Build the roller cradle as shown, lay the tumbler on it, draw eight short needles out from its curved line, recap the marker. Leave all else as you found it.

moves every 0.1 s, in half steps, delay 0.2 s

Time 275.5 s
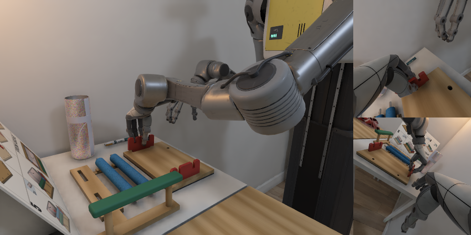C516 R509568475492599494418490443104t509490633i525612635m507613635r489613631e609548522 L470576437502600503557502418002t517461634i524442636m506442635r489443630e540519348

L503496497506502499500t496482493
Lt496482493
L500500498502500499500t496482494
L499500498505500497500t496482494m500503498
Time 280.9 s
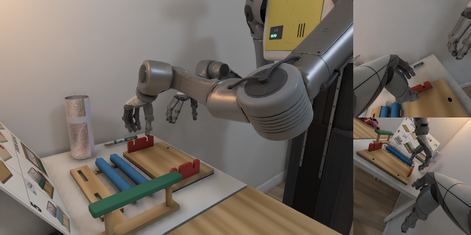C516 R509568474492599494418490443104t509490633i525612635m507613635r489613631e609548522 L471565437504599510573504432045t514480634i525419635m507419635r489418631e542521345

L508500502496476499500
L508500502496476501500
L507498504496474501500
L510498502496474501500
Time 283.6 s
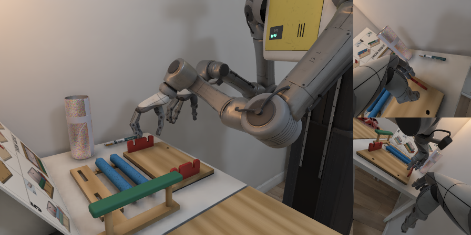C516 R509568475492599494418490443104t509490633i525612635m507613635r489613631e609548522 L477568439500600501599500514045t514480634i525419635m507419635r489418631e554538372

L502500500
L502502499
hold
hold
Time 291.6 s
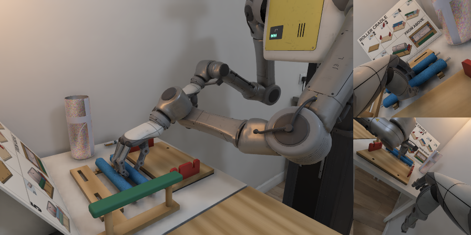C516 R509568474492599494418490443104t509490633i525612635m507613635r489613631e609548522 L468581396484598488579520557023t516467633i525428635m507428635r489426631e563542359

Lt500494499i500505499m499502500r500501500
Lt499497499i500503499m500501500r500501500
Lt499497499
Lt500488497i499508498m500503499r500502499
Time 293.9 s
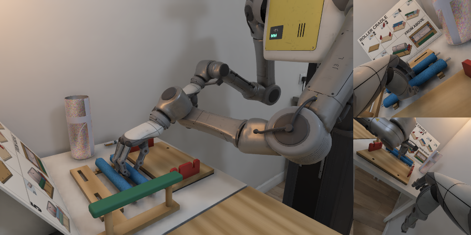C516 R509568474492599494418490443104t509490633i525612635m507613635r489613631e609548522 L468581396484598488579520558021t516467633i525429635m507429635r489430631e563542359

L502474500t501475491
L502468500t501475491
L502466500t501475491
L502464500t501475491
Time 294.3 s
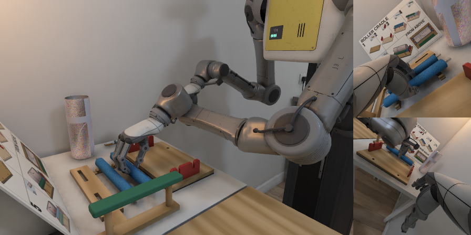C516 R509568474492599494418490443104t509490633i525612635m507613635r489613631e609548522 L468578397484598489579520557021t516467633i525429635m507429635r489430631e563541359

L504464501t501475491
L505470503t501475491
L509476504t501475491
L516482510t501475491e496498501
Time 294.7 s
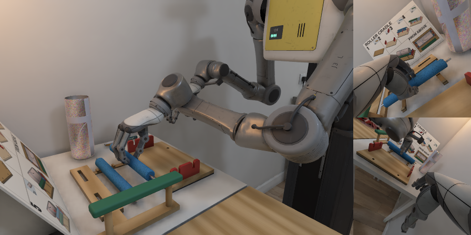C516 R509568474492599494418490443104t509490633i525612635m507613635r489613631e609548522 L468571397484598489580520557021t516467633i525429635m507429635r489430631e562541359

L523488516t501475491
L526492519t501475491
L530494522t501475491
L528494521t501475491
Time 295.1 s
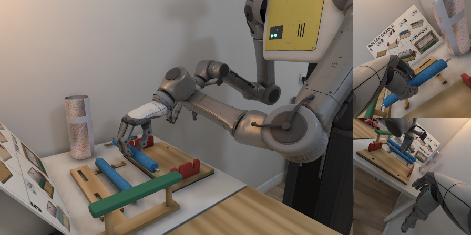C516 R509568474492599494418490443104t509490633i525612635m507613635r489613631e609548522 L471567399484598488579520557021t516467633i525429635m507429635r489430631e562541360

L528496519t501475491
L528500519t501475491
L526500519t501475491
L524502518t501475491
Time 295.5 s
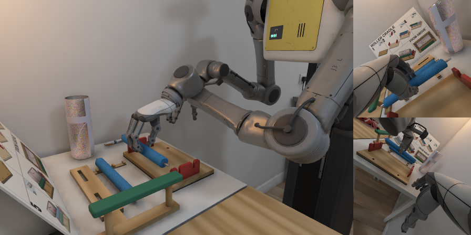C516 R509568475492599494418490443104t509490633i525612635m507613635r489613631e609548522 L477566404484598489579520557021t516467633i525429635m507429635r489430631e564543362

L523506516t501475491e504504507
L518506513t501475491
L512502509t501475491
Lt501475491
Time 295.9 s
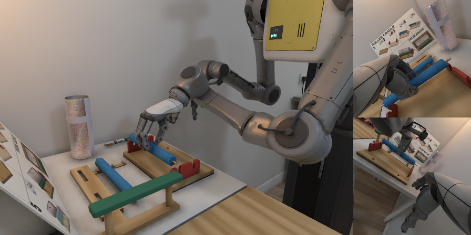C516 R509568475492599494418490443104t509490633i525612635m507613635r489613631e609548522 L482567408484598488579520558021t516467633i525429635m507429635r489430631e567545364

L504498501t501475491
Lt501475491m499508497
Lt501475491
L502498499t501475491
Lt501475491
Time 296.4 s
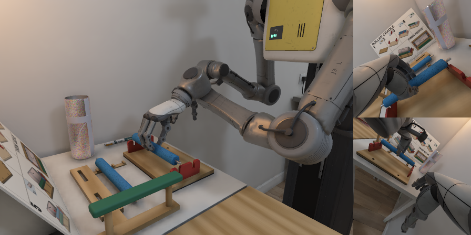C516 R509568474492599494418490443104t509490633i525612635m507613635r489613631e609549522 L483568409484598488579520557021t516467633i525429635m506429635r489430631e567545365

L505500497500498500500t501475491
L505502497t501475491
Lt501475491
L502502499t501475491
L502506499t500475491
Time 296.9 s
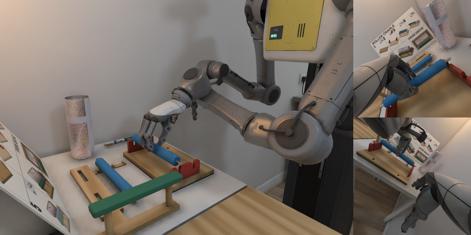C516 R509568475492599494418490443104t509490633i525612635m507613635r489613631e609549522 L484568409484598488579520558021t516467633i525429635m506429635r489430631e567545365

L502508499t500475491
L502508499t500475491
L502508499t500475491
L502508499t500475491
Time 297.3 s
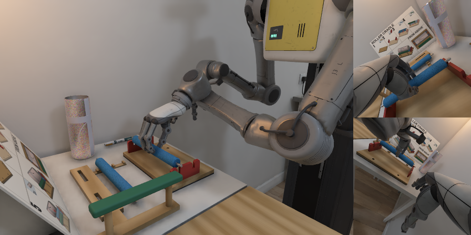C516 R509568475492599494418490443104t509490633i525612635m507613635r489613631e609549522 L484570409484598488579520558021t516467633i525429635m506429635r489430631e568545365

L502506499t500475491
L502506499t500475491
L504506499t500475491
L504504499t500475491
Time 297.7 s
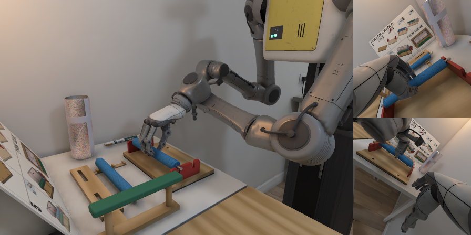C516 R509568475492599494418490443104t509490633i525612635m507613635r489613631e609549522 L484572409484598488579520558021t516467633i525429635m506429635r489430631e569546365

L502504500t500475491i498515495m500508497
L502496500t500475491
Lt500475491
Lt500475491
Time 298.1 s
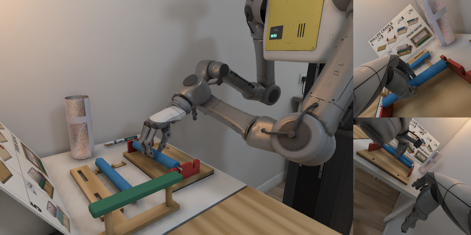C516 R509568474492599494418490443104t509490633i525612635m507613635r489613631e609549522 L484573409485598488579520558021t516467633i525429635m506429635r489430631e569546365

L502498499t500475491
Lt500475491
Lt500475491
Lt500475491
L500498498t500475491
L499498498t500475491
L500500498t500475491
Lt499475491
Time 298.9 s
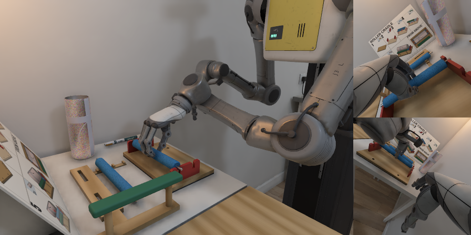C516 R509568475492599494418490443104t509490633i525612635m507613635r489613631e609549522 L483572409484598488579520558021t516467633i525429635m507429635r489430631e569546365

L502502499t499475491
L500502498t499475491
L500502498t499475491
L502502499t499475491
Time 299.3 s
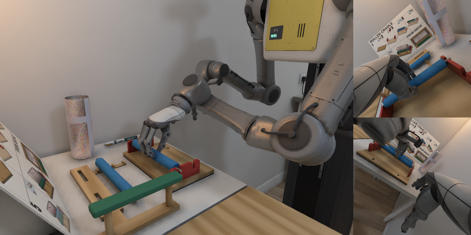C516 R509568475492599494418490443104t509490633i525612635m507613635r489613631e609549522 L483573409484598488579520558021t516467633i525429635m507429635r489430631e569546365

L502498499t499475491
Lt499475491
Lt499475491
Lt499475491
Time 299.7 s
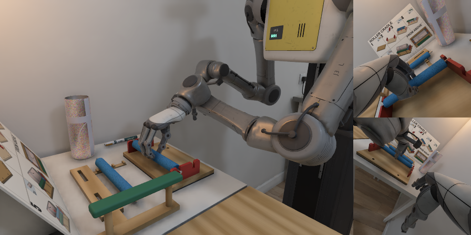C516 R509568475492599494418490443104t509490633i525612635m507613635r489613631e609549522 L483574409484598488579519558021t516467633i524429635m506429635r489430631e569546365

Lt499475491
Lt499475491
Lt499475491
L502498500t499475491
L501500502t499475491
Lt499475491
L502502500t499475491
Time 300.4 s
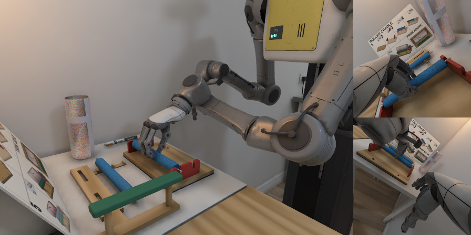C516 R509568474492599494418490443104t509490633i525612635m507613635r489613631e609549522 L483573409484598488579520558021t516467633i524429635m506429635r489430631e569546365

L502504499t499475491
L502504499t499475491
L502502499t499475491
L502502500t499475491
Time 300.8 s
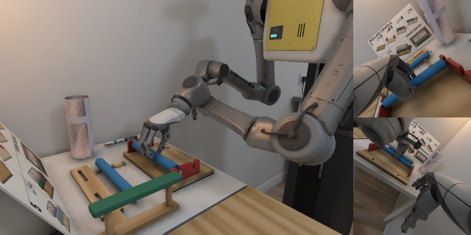C516 R509568475492599494418490443104t509490633i525612635m507613635r489613631e609549522 L483574409484598488579520558021t516467633i524429635m506429635r489430631e569546366

L502502500t498475491
L502502499t498475491
L502502499t498475491
Lt498475491
L502498499t498475491
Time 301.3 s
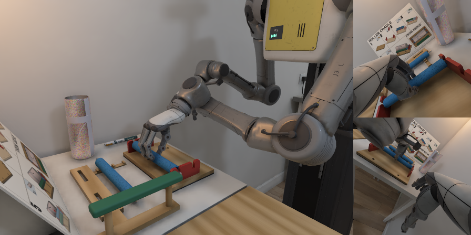C516 R509568475492599494418490443104t509490633i525612635m507613635r489613631e609548522 L483575409484598488579520558021t516467633i524429635m507429635r489430631e570546366

Lt498475491
Lt498475491
Lt498475491
Lt498475491
Lt498475491
Lt499487496i499508498m500504498r500501500
Lt500499500i500501500m500501500r500501500
Lt500501500i500499500m500499500r500499500
hold
Lt500500499i500499500m500499500r500498500
Lt500501500i500499500m500499500
Lt499505500i500495500m500495500r500495500
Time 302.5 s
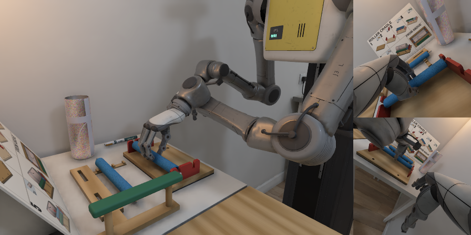C516 R509568475492599494418490443104t509490633i525612635m507613635r489613631e609549522 L483575409484598488579520558025t515469634i525427635m507428635r489429631e570546366

Lt499507501i500494500m500495500r500494500
Li500496500r500495500
Li500499500
Li500501500
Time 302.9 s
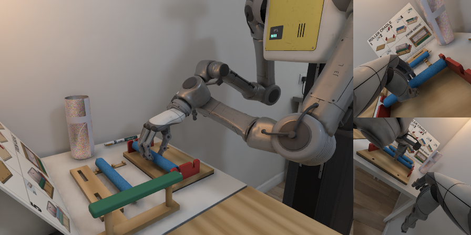C516 R509568475492599494418490443104t509490633i525612635m507613635r489613631e609549522 L483575409484598488579520558034t515473634i525423635m507424635r489424631e570546366

hold
hold
L502492499
L502486499
L502478499
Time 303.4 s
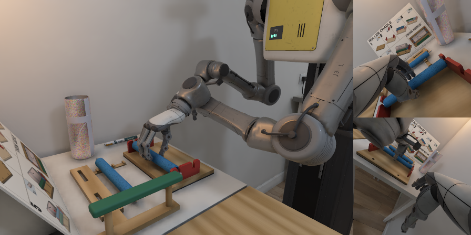C516 R509568475492599494418490443104t509490633i525612635m507613635r489613631e609549522 L483575409484598488579520558038t514477634i525422635m507422635r489422631e570546366

L502470499
L499468496
L494470492
L485480486
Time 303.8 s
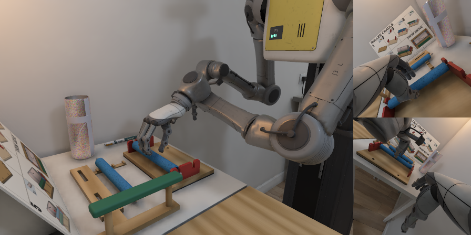C516 R509568475492599494418490443104t509490633i525612635m507613635r489613631e609549522 L483570409484598488579520558038t514477634i525423635m507422635r489422631e569546366

L478490480
L475496475
L474500473500502502500e486488480
L474502473
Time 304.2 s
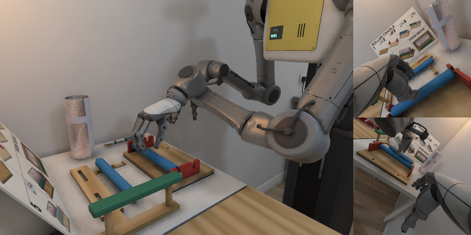C516 R509568475492599494418490443104t509490633i525612635m507613635r489613631e609549522 L479566406485598488579519558038t514477634i525423635m507422635r489422631e566545365

L474502471
L472502472
L471502474
L471502474
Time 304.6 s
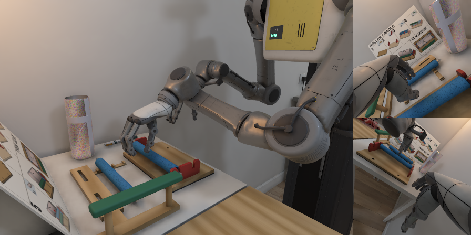C516 R509568474492599494418490443104t509490633i525612635m507613635r489613631e609548522 L473567400484598488579520558038t514477634i525423635m507422635r489422631e564542361

L471502474e483488486
L473502477
L475504477500500502500
L479510478
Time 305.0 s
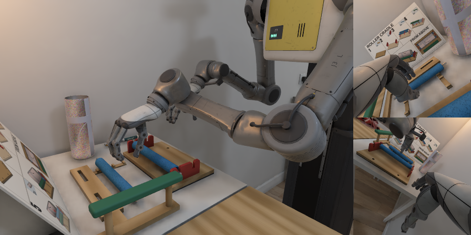C516 R509568474492599494418490443104t509490633i525612635m507613635r489613631e609548522 L466568395484598488579520557038t514477634i525423635m507422635r489422631e560540359

L480518481
L483526484
L487530486
L493530494
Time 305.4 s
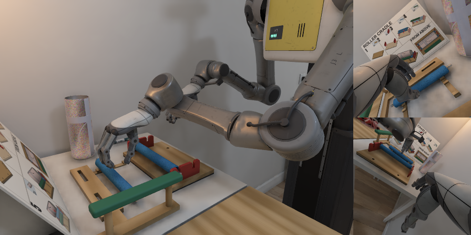C516 R509568474492599494418490443104t509490633i525612635m507613635r489613631e609548522 L460572390484598488579520558038t514477634i525423635m507422635r489422631e558539358

L500528498
L502520499
L502514499e499498496
hold
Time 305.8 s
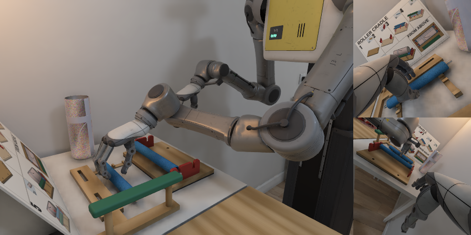C516 R509568474492599494418490443104t509490633i525612635m507613635r489613631e609548522 L459578389484598488579520558038t514477634i525423635m507422635r489422631e559539358

hold
hold
L502500500t500498500r500501500
L502502499t501492499i500503500m500502500r500502500
L500502498t500498500i500502500
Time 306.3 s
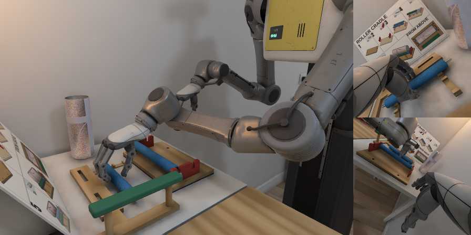C516 R509568474492599494418490443104t509490633i525612635m507613635r489613631e609548522 L459580389483598488579521557038t514477634i525423635m507422635r489422631e559539358

L500502498t500493498i500504499m500503499r500502500
L500502500t500502500i500500501m500501500
L502504500t500497500i500501500m500501500
Lt500490498i500505499m500503499r500504500
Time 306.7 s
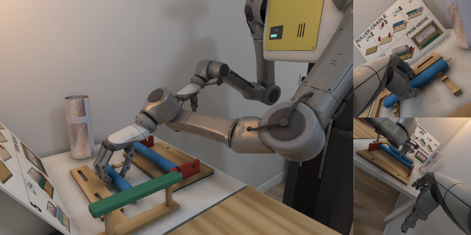C516 R509568474492599494418490443104t509490633i525612635m507613635r489613631e609548522 L458581389483598488579521557030t515472634i525425635m507424635r489424631e559539358

L502500499t500502501i500501500m500501500r500499500
Lt499505501i500499501r500499500
Lt499506501m500499501
Li500499500
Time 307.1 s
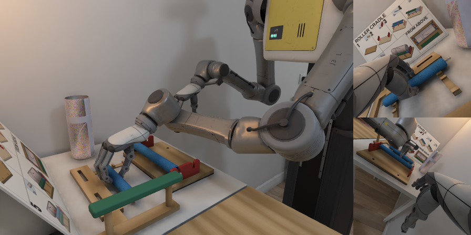C516 R509568474492599494418490443104t509490633i525612635m507613635r489613631e609548522 L458581389483598488579521557025t516468633i525426635m507426635r489427631e559539358

Lt500498500i500503500m500501500r500502500
Lt501494500i500506500m500505500r500505500
Li500506500m500505500r500505500
Lt501495500i500501499m500505500r500505500
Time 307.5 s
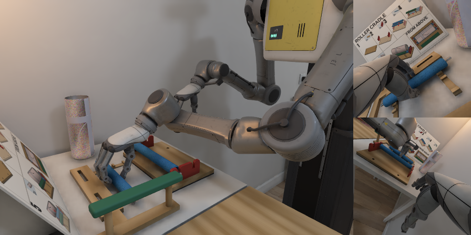C516 R509568474492599494418490443104t509490633i525612635m507613635r489613631e609548522 L458581389483598488579521557031t515474634i525426636m507426635r489425631e559539358

Lt500495498i500505498m500501499r500506500
Lt501484495i499511497m500504498
Lt503474491i498516495m500506497r500504499
Lt503471490i498517495m499507498r500506498
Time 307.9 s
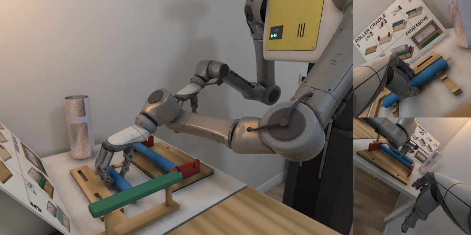C516 R509568474492599494418490443104t509490633i525612635m507613635r489613631e609548522 L458581389483598488579521557024t515470635i525429635m507429636r489431632e559539358

Lt503472490
Lt503472490m500507498
Lt503472490m500507497
Lt503472490
Lt503472490
Lt503472490
Lt503472490
Lt503472490
L502496500t502472490
L502492500t502472490
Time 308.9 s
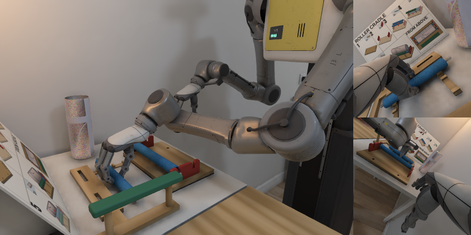C516 R509568474492599494418490443104t509490633i525612635m507613635r489613631e609548522 L458581389483598488579521557022t515469634i525430636m506430635r488432632e559539358

L502488500t502472490
L502484499t502472490
L502474499t502472490m500506498
L502462499t502472490
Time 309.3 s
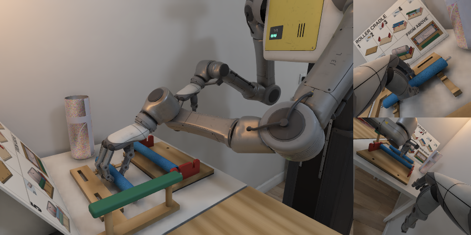C516 R509568474492599494418490443104t509490633i525612635m507613635r489613631e609548522 L458580389483598488579521557022t515469634i525431636m506431635r488432632e559539358

L502456500t502472490
L503454503t502472490
L509458506t502472490
L516464510t502472490e495496497
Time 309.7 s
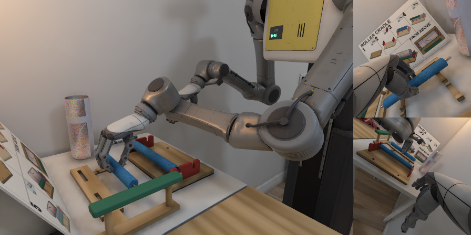C516 R509568474492599494418490443104t509490633i525612635m507613635r489613631e609548522 L458572389483598488579521557022t515469634i525431636m507430635r488432632e558538357

L524474518t502472490
L531484524t502472490r500506498
L534492529t502472490
L536496529t502472490
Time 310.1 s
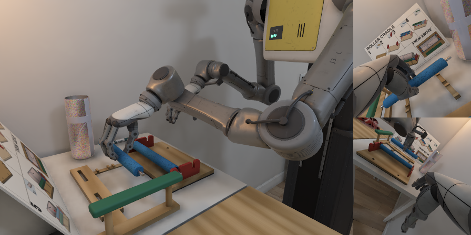C516 R509568474492599494418490443104t509490633i525612635m507613635r489613631e609549522 L462565392483598488579521557022t515469634i525431636m507430635r488432632e558538357

L538494528t502472490
L540496528t502472490
L542498531t502472490e512510511
L541496533t502472490
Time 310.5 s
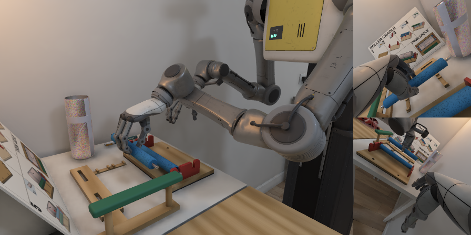C516 R509568475492599494418490443104t509490633i525612635m507613635r489613631e609549522 L470565399483598488579521557022t515469634i525431636m507430635r488432632e561541360

L540496530t502472490
L538494530t502472490
L538496530t502472490
L538498530t502472490
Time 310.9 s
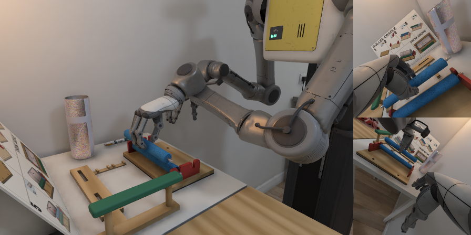C516 R509568474492599494418490443104t509490633i525612635m507613635r489613631e609549522 L479564406483598488579521557022t515469634i525431636m507430635r488432632e564543363

L538502528t502472490
L538504528t502472490e513506514
L535508527t502472490
L530512522t502472490
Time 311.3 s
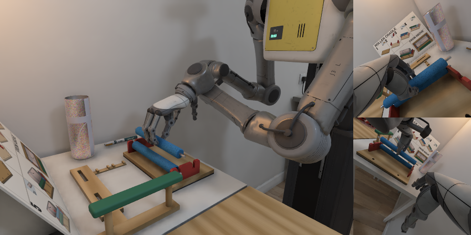C516 R509568475492599494418490443104t509490633i525612635m507613635r489613631e609549522 L487564412483598488579521557022t515469634i525431636m507430635r488432632e568546367

L523512516t502472490
L516508510t502472490
L510502502t502472490
L504500499t502472490
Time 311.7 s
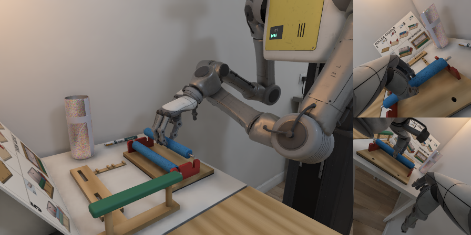C516 R509568475492599494418490443104t509490633i525612635m507613635r489613631e609548522 L492567417483598488579521557022t515469634i525431636m507430635r488432632e571547370

Lt502472490
Lt502472490r501506497
Lt502472490
L503500497498500500500t502472490
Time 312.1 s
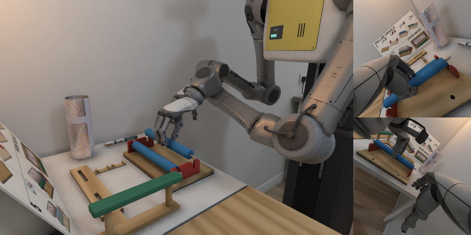C516 R509568474492599494418490443104t509490633i525612635m507613635r489613631e609548522 L493567417483598488579521557022t515469634i525431636m507430635r488432632e572548370

L505504495t502472490r500505498
L505506495499500498500t502472490r500504498
L505506497499500498500t502472490
L503506497t502472490
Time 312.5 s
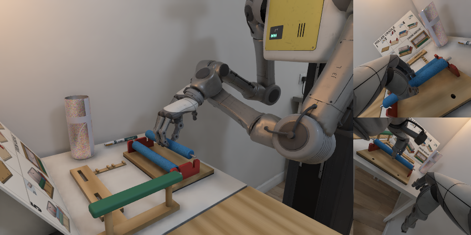C516 R509568475492599494418490443104t509490633i525612635m507613635r489613631e609548522 L493568417484598487579521557022t515469634i525431636m507430635r489432631e572548370

L502506499t502472490r500504499
L502508499t502472490
L502508499t502472490
L502506499t502472490
